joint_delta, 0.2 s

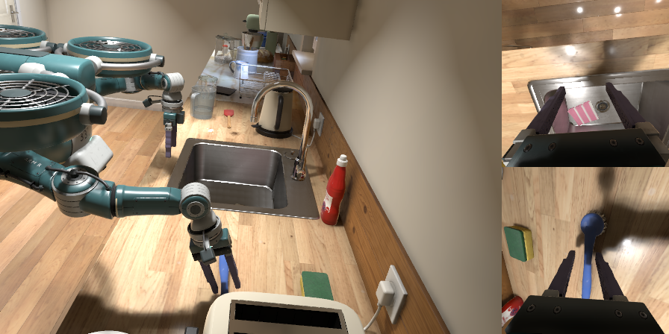R joints 81 28 -72 38 -107 72 95, 541 -275 954, 34 2 -94, -94 -6 -34, 40. L joints 84 67 -72 112 92 -102 44, 309 277 1015, 0 0 -100, 0 100 0, 80. Torso joints 579. Camera 535 -920 1576, 4 89 -45, 99 1 11

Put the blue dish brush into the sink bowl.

R482496499492498479497500 L500500500500500501500500
